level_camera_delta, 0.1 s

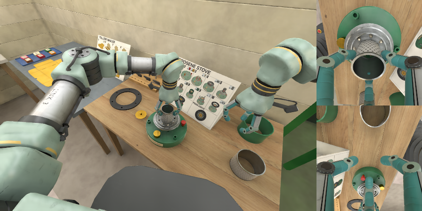R 295 378 282, 0 100 0, -84 0 -54, 52, tips 0 -34 147, 29 17 146, -30 17 146. L 44 467 418, -1 100 0, -2 0 100, 57, tips 0 35 146, 32 -19 146, -32 -19 146. Base. Camera 638, 0 72 69, 100 0 0

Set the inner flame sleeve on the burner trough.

R500500500500500500499t500500500i500500500m500500500 L501499500500500500486t500497499i495503499m505503498 B500500500
